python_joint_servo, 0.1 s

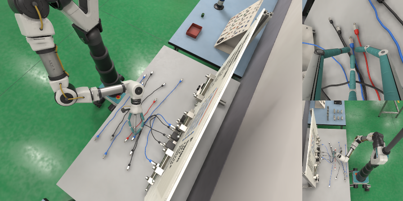R joints 24 29 -71 90 -7 -96 -60, 519 -272 26, 39 -59 -70, -39 58 -71, 16, tips 0 -14 199, 12 7 199, -12 7 199. Torso joints 527. Base. Camera 709 -396 1038, -22 33 -92, 81 59 2
arm.servo_j([0.415, 0.503, -1.239, 1.568, -0.117, -1.674, -1.047])
arm.gripper.move(0.016)
arm.move_thumb(0.000, -0.014, 0.199)
arm.move_index(0.012, 0.007, 0.199)
arm.move_middle(-0.012, 0.007, 0.199)
torso.move(0.527)
base.move(0.000, 0.000, 0.000)

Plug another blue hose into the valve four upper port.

arm.servo_j([0.416, 0.492, -1.228, 1.556, -0.111, -1.680, -1.033])
arm.gripper.move(0.017)
arm.move_thumb(0.000, -0.015, 0.200)
arm.move_index(0.013, 0.008, 0.200)
arm.move_middle(-0.013, 0.008, 0.200)
